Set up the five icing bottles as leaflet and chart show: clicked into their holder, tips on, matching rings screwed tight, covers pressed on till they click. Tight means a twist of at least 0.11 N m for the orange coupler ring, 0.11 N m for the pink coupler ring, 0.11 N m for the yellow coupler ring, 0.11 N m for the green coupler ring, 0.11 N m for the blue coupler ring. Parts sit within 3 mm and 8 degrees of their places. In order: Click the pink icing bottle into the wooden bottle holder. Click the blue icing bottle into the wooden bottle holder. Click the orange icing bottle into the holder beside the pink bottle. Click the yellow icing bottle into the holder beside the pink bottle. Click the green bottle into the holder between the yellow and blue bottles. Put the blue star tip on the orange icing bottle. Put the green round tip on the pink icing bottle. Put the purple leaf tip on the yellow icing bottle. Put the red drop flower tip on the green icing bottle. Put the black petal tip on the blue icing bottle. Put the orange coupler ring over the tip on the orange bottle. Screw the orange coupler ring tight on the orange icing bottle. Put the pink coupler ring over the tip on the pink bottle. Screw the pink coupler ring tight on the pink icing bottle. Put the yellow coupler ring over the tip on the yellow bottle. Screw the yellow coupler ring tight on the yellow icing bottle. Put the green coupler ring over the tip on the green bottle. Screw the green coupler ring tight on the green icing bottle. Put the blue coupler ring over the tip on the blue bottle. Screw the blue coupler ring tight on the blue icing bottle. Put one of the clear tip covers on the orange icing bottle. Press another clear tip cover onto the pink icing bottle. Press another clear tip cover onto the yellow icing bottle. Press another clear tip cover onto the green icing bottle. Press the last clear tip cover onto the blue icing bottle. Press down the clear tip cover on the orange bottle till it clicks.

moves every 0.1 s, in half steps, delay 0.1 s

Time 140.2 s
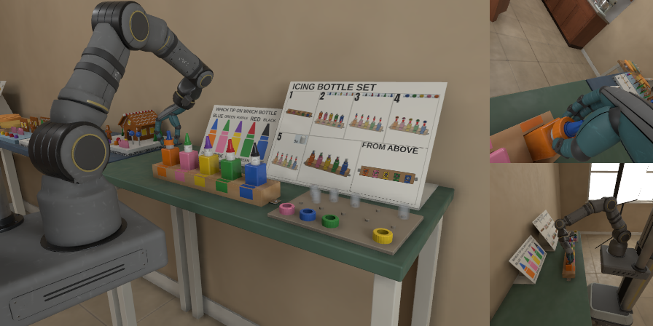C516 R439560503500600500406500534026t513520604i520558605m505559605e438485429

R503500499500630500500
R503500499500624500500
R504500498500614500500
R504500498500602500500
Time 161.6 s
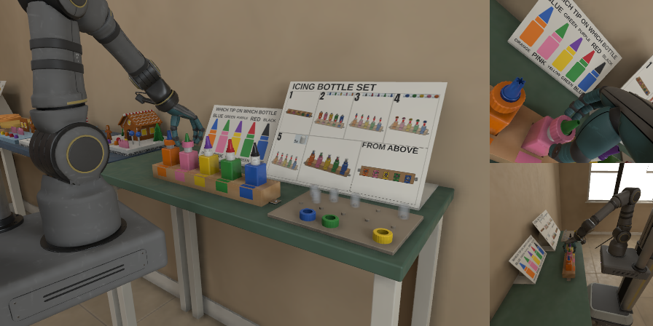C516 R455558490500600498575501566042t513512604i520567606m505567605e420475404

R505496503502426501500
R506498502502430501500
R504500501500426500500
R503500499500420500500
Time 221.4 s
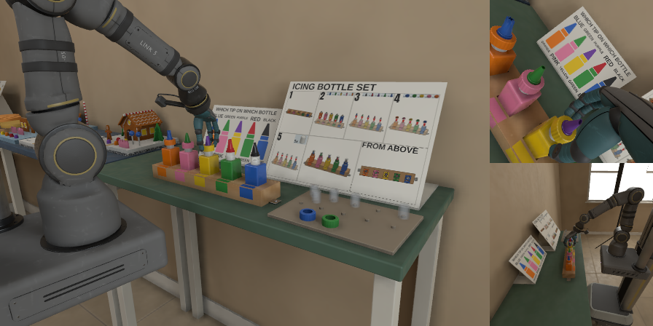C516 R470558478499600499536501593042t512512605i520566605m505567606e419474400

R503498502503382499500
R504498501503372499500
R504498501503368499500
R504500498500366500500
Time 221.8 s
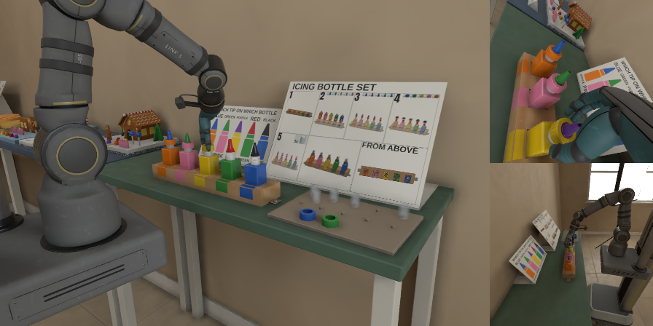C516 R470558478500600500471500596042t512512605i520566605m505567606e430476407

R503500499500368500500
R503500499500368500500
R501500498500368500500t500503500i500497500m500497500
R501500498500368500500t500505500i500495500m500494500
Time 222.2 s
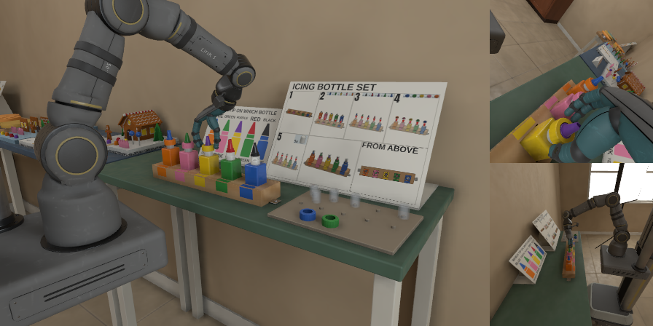C516 R471558478500600501412500547042t512512605i520566605m505567606e444482417

R501500498500372500500t500505500i500495500
R502500501499392502500t500505500i500495500m500494500
R502502501498416499500t500505500i500495500m500494500
R500504500498450499500t500505500i500495500m500494500
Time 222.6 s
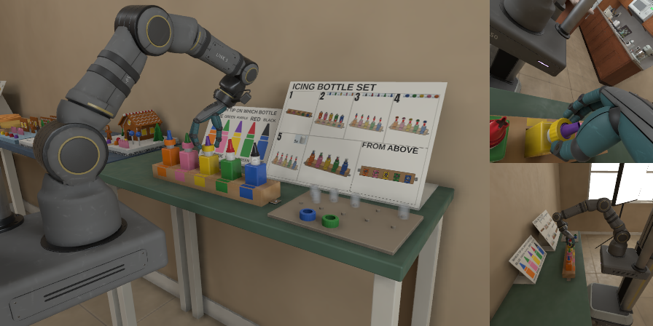C516 R471558478499600501403500474032t512517605i520561605m505561606e451490427

Rt500501500i500499500m500499500
R501506498500492500500t500507498i499498499m500497498
R503506499500502500500t501513496i499495498m500494497
R501506498500522500500t501518495i499493498m500492497
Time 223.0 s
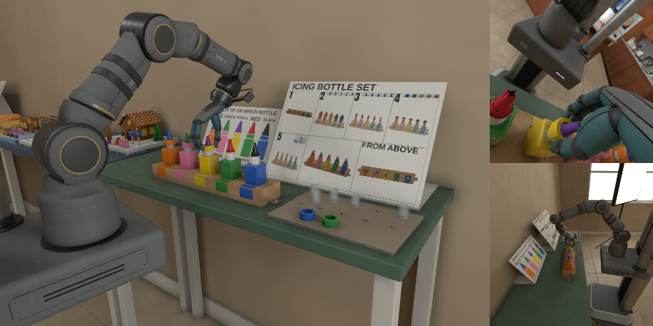C516 R471558478500600500412500453028t513518605i520559605m505558606e452492430

R501504498500550500500t501516496
R501502498500586500500i499493499
R501502498500614500500
R500502500500632500500
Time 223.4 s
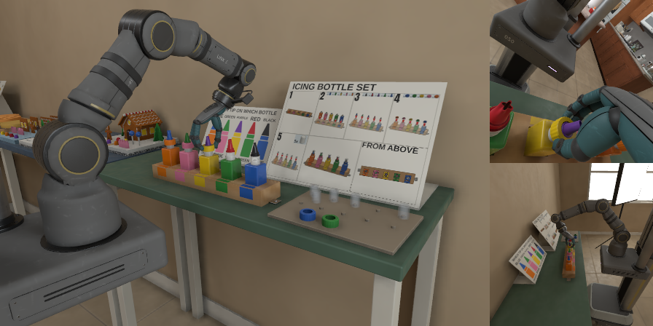C516 R471559478500600500403500474026t512520604i520558605m506558605e452491427

R500502500500640500500
R501502498499642502500
R501502498499642502500
R501502498499642502500
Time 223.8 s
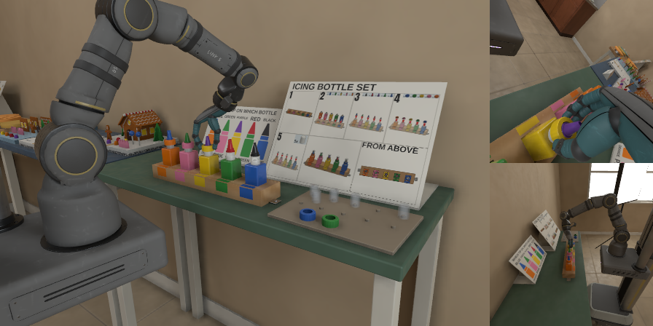C516 R471559478500600500413500549026t512519604i520558605m506558605e444482417

R501502498500642500500
R502502497500642500500
R502504497500640500500
R502504497500624500500
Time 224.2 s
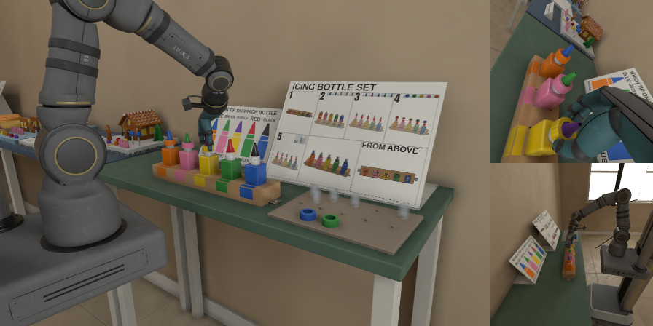C516 R471559478500600499467501594026t512519604i520558605m506558605e430476406

R502502497502608501500
R501502498503594499500e447498489
R501502498503588499500
R500502500501586498500e436506527
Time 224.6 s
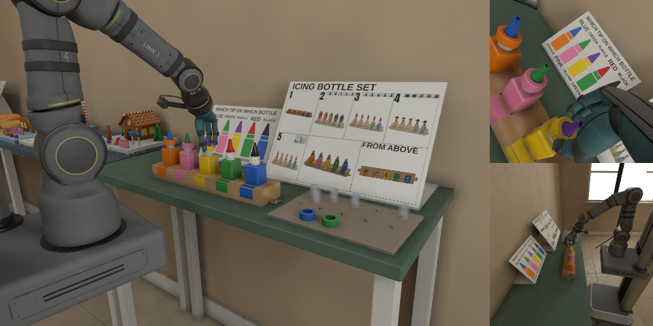C516 R470559478499600499542501591026t512520604i520558605m506558605e419474400

R500502500500584500500t503515496
R503500499500592500500e416522562
R503500499500610500500
R504502498500628500500
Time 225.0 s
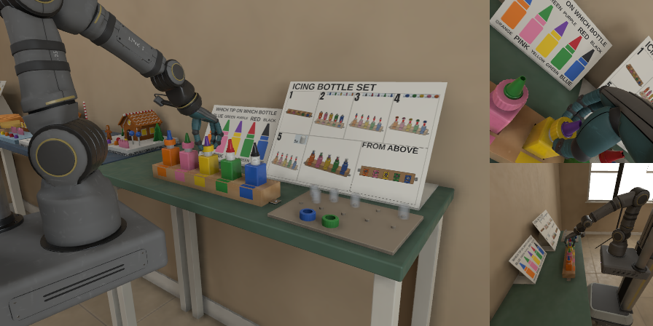C516 R470559478499600500581501559026t513520604i520558605m506558605e408476406

R503506499498638499500
R503506499498638499500
R501504498500638500500
R501504498499638502500
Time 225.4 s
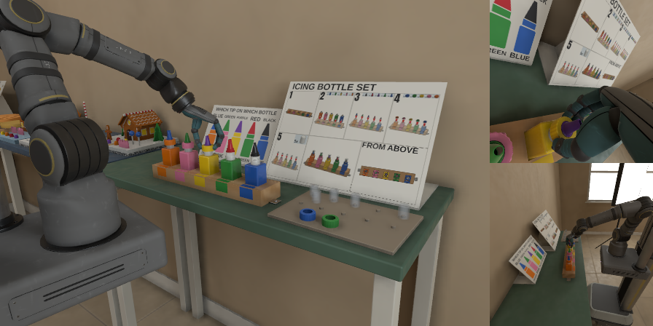C516 R471559478500600500599500486026t513520604i520558605m506558605e392487426

R501504498499638502500
R503504499499628502500
R503502499499606502500e564544566
R502500497499574502500t501508499i499496499m500496499
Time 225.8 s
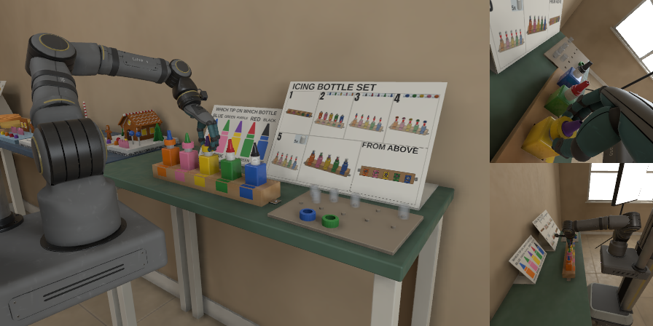C516 R471559478500600500558500418026t513520604i520558605m506558605e396502446

R502498497502540501500t500501500i500499500m500499500
R502498497502516501500t500499500i500501500m500501500
Rt500499500i500502500m500502500
Rt500499500i500503500m500503500
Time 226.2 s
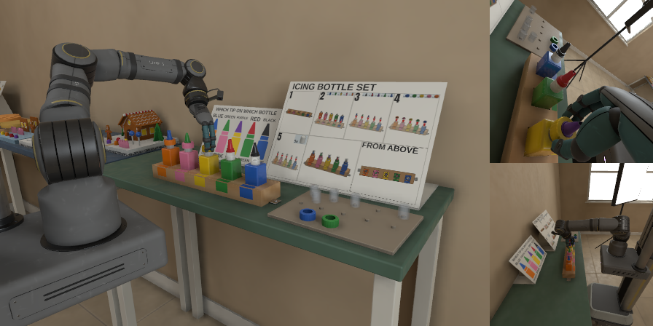C516 R471559478500600500528500404028t513518604i520559605m506558605e403505451

Rt500498500i500503500m500503500
Rt500494500i500506500m500507500
Rt500494500
Rt500497500
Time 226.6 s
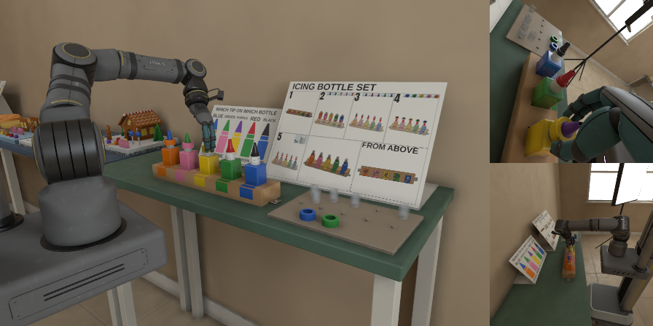C516 R471559478500600500528500404035t513515604i520563605m506562605e403505451

hold
R503498499
hold
R503496502500484500500
R502498501500462500500
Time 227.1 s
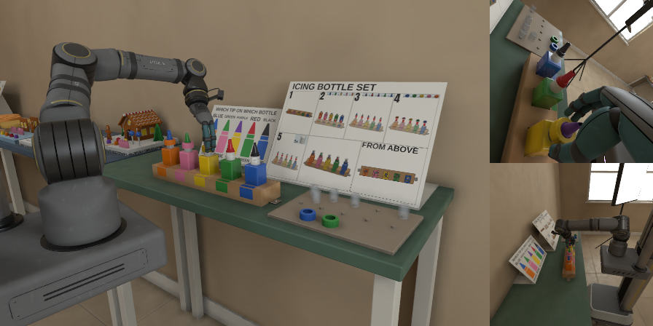C516 R471559478500600500528500404042t513512604i520566605m506567605e403505451

R502496501500428500500
R501496498501400498500e446446429
R501496498501378498500
R499498497501368498500
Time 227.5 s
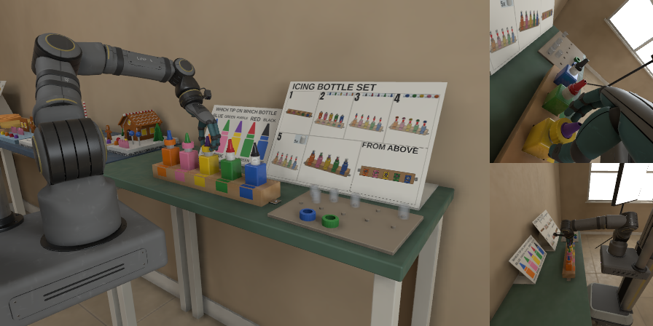C516 R471558479500600500566500425042t513512604i520566605m506567605e397500445

R501498498500366500500
R501498498500366500500
R501498498500366500500
R500500500501366498500
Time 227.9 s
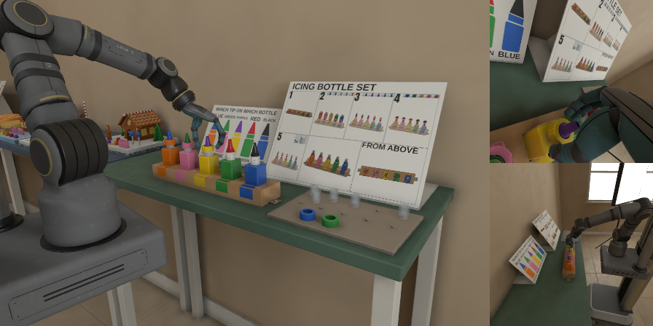C516 R471558478499600500600501494042t513512604i520566605m506567605e394487425

R500504500501376498500
R500506500500390500500e588464417
R501506498500402500500
R503504499500412500500
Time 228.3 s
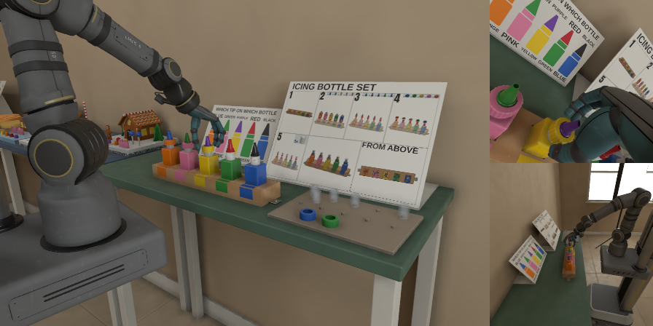C516 R470558478499600500579501562042t513512604i520566605m506567605e408476406

R504502498500416500500
R504502498500418500500
R504498498501408498500
R504498501501392498500
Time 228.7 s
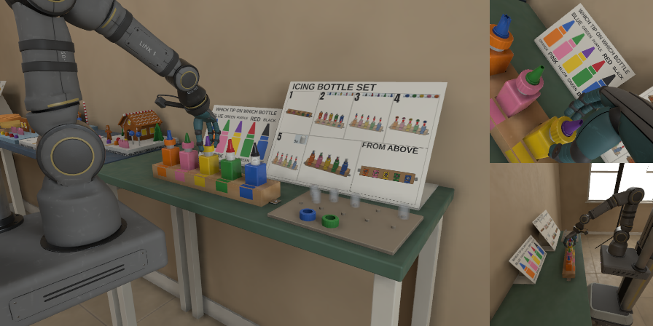C516 R470559478499600499539501592042t513512604i520566605m506567605e418474400

R503496502503376499500
R503498502503368499500
R504498501502366501500
R503500499502366501500
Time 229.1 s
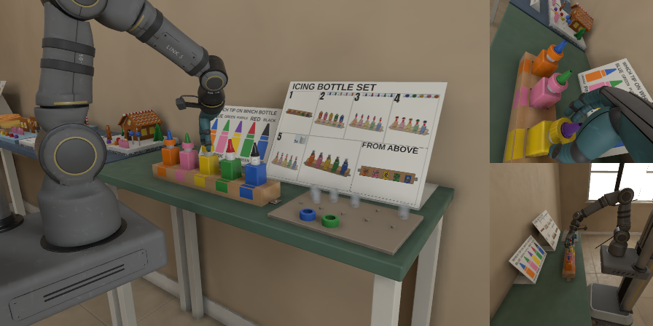C516 R470558478500600500469500595042t513512604i520566605m506567605e429475405

R504500498500366500500
R501500498500366500500
R503500499500366500500t500506500i500495500m500495500
R503500499500366500500
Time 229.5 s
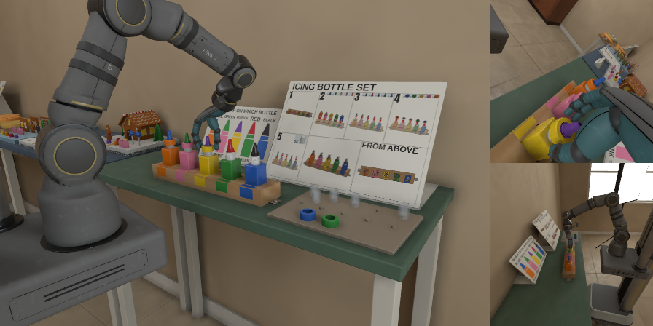C516 R471558478500600500410500545042t513512604i520566605m506567605e444481415

R503500499500378500500t500506500i500495500m500495500
R500500500500400500500t500505500i500495500m500495500
R500502500500432500500t500504500i500495500m500495500
R500504500498464499500t500499500i500497500m500495500
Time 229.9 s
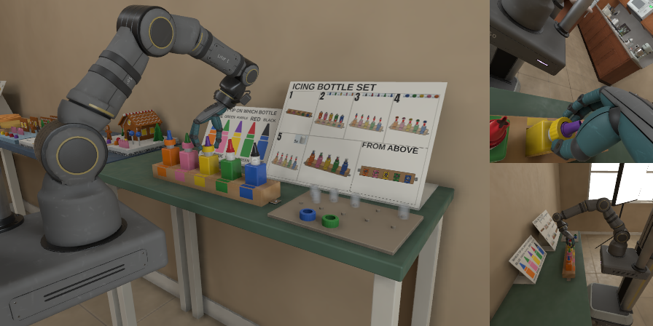C516 R471558478500600501401500483030t513518605i520560605m506561605e452490425

R501504498t500503499m500499499
R501506498t500510498i499496499m500497499
R503506499500514500500t501516496i499493498m500495498
R501504498500538500500t501517496i499492498m500493498
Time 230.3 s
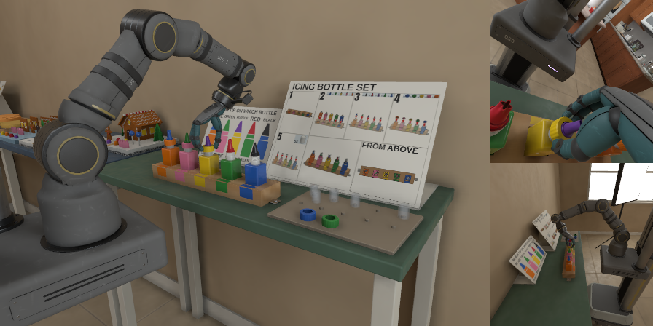C516 R471559478500600500405500467027t513519604i520559605m506559605e453491427

R501504498500570500500i499492498
R501502498500600500500t502516496
R501502498500620500500
R501502498500630500500
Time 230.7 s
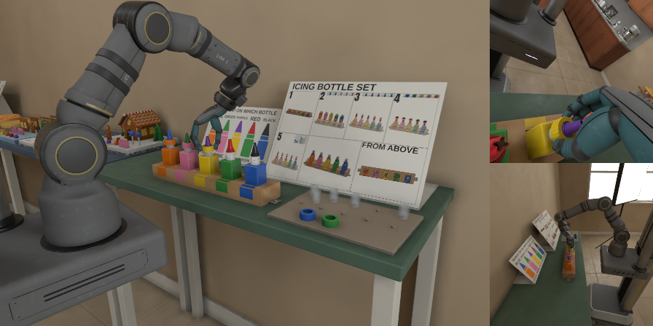C516 R471559478500600500400500499026t512520604i521558605m506558605e451488423

R501502498501632503500
R501502498501632503500
R503502499502632501500
R501502498500632500500
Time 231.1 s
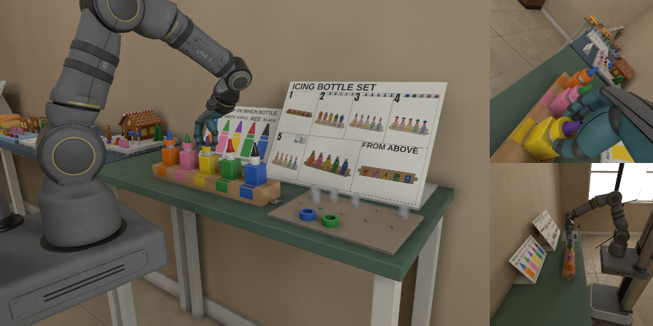C516 R471559478500600500434500575026t512520604i521558605m506558605e442480413

R501502498500632500500
R501502498500632500500
R501502498500624500500
R501502498500610500500
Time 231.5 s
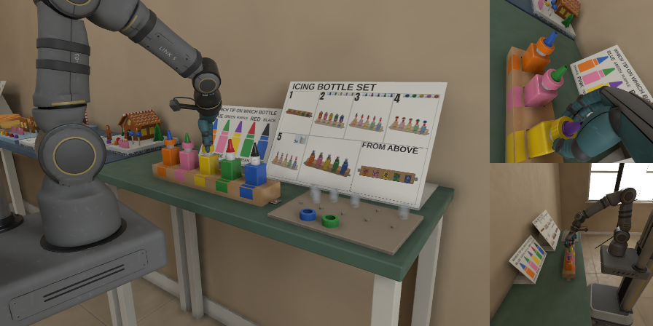C516 R471559478500600499505501600026t512520604i521558605m506558605e427475404

R503502499502598501500t504516496i498492498m499493498e442500493
R502502501503592499500
R502500501501588498500
R502500501500586500500e423514548
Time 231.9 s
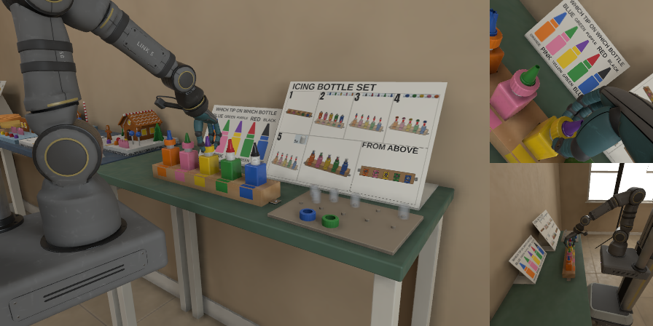C516 R471559478499600500559500581026t513520604i520558605m505558605e416475401

R502500501500592500500
R503500499500608500500
R503502499498620499500
R503504499500628500500
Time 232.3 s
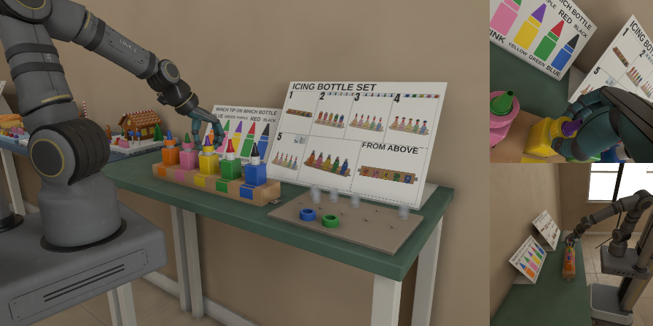C516 R471559478499600500593500536026t514520604i520558605m505558605e401479411

R503504499500630500500
R500504500500630500500t501516496
R500504500499620502500
R503504499499604502500
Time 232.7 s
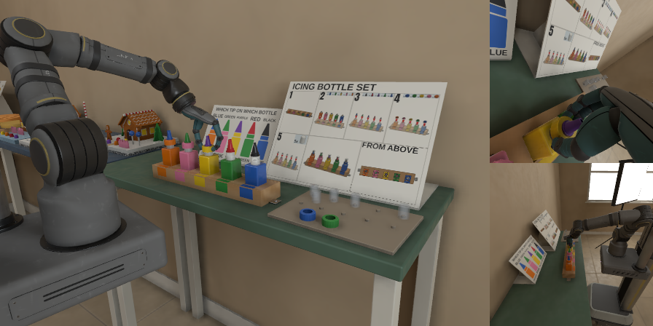C516 R471559478500600500592500461026t514520604i520558605m505558605e389493432

R503502499499588502500
R503500499500580500500
R503500499500578500500
R503500499502578501500e555524541
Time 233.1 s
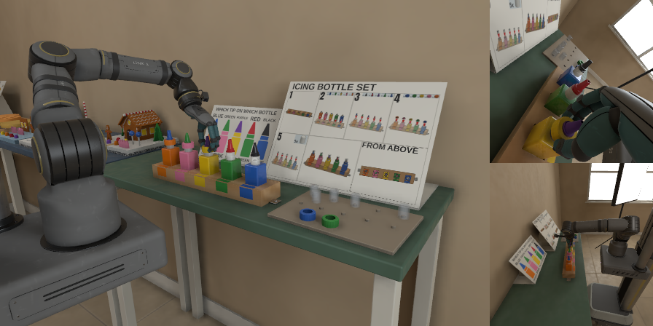C516 R471560478500600500559500419026t511520604i520558605m505558605e394504446

R501500498502564501500
R502500497502540501500
Rt508516496
hold
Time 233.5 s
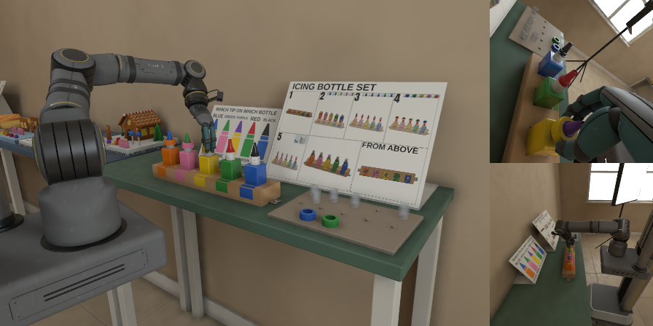C516 R471560478500600500528500404025t508520604i520557605m505558605e401508452

R503498499t510516496m500493498
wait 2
R503498499500516500500
R504498498500528500500t510517496i498492498
R504498498500528500500
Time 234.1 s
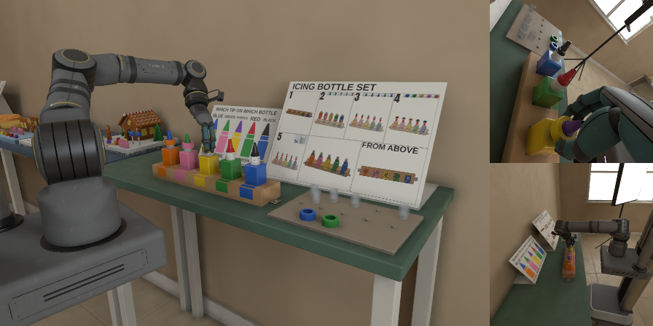C516 R471560478500600500527500404025t509520604i521557605m505558605e402508452

hold
R504498498503506499500t512517496
hold
hold
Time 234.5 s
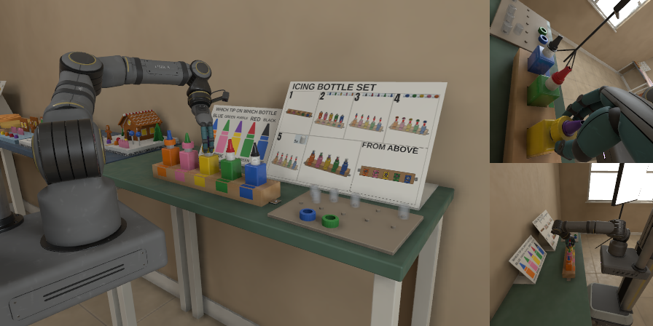C516 R471560478500600499514499401026t509520604i521557605m505558605e405509454

R503498499502514501500
R503498499500526500500
R503498499500526500500
hold
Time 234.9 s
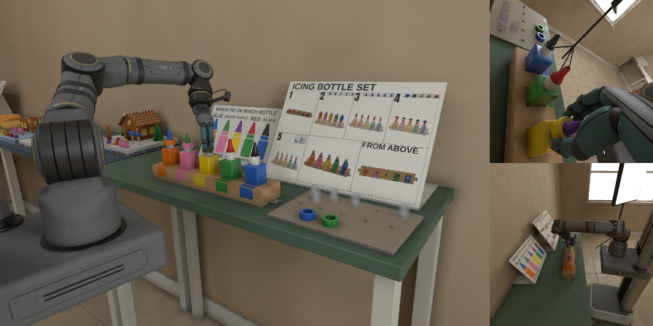C516 R471560478500600500507500400026t514519604i520557605m505558605e406510454

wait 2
Rt504513497i498494499m500495498
R501500498t502504499i499498499m500498499
Rt500499500i500501500m500501500
Rt501499500i500501500m500501500
Rt501498500i500502500m500502500
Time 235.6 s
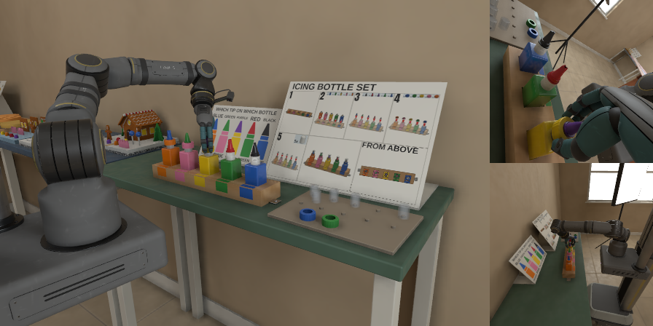C516 R471560478500600500501500400029t513518604i521558605m505560605e407510455

Rt501498500i500502500m500502500
Rt501495500i500506500m500505500
Rt500495500i500507500m500506500
hold
Rt499498500m500502500
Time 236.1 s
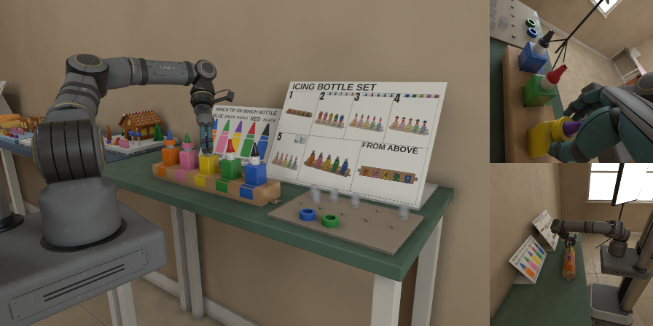C516 R471560478500600500501500400040t514513604i521565605m505565605e407510455

Ri499501500
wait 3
R501496498
R501492498500498500500
R501470498500490500500
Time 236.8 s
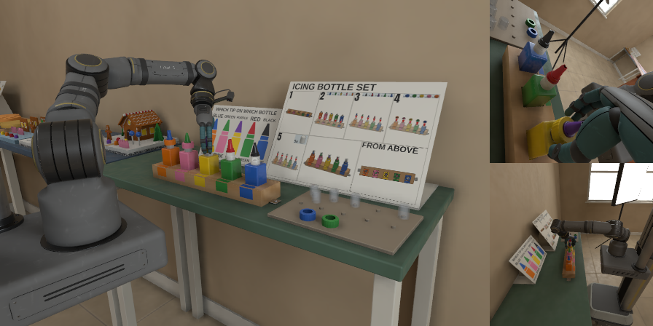C516 R471560478500600500501500400043t513512604i520567605m505566605e407510455

R505446496500478500500t500499500i500501500m500501500
R519424482502464501500
R538420460502456501500
R563440434500464500500e497450465
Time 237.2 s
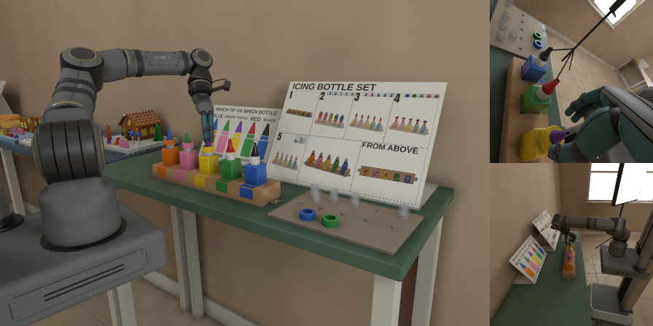C516 R472551477500600500515500401044t513511605i520567605m505567605e406507453

R583468414498476499500
R594492401498488499500
R600500396500490500500
R600502396501480498500
